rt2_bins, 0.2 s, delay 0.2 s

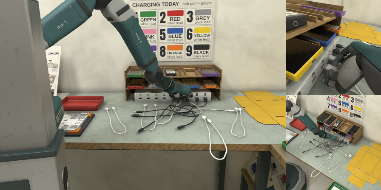R 351 -588 834, 54 -17 -82, -20 -98 7, 4, tips 19 33 107, 18 59 109, 6 45 63. Base. Camera -653 -263 1178, 95 -14 -29, -15 -99 -3

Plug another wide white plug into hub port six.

0 130 127 128 128 128 128 255 128 128 128 128 128 128 128 128 128 128 128 128
